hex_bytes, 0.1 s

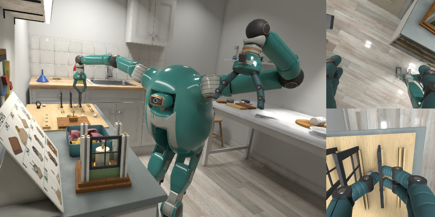R -609 325 1675, 0 100 0, 89 0 45, 0, tips 0 -9 145, 12 8 147, -12 8 146. L 254 113 703, -19 95 -23, -79 0 62, 126, tips 0 75 145, 12 -74 147, -12 -74 147. Base. Camera 451, 2 23 97, 100 -10 0

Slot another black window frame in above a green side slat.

8008017E1800800800FFF800800800800800800800800800800800800800800800000800800800800800800800800800800800800
